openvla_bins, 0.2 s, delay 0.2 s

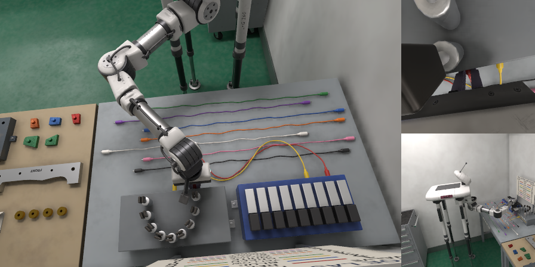R -20 173 768, 7 54 84, -99 10 2, 13. Base. Camera 824, -6 -39 -92

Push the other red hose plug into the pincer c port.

128 128 128 128 128 128 64 128 128 128
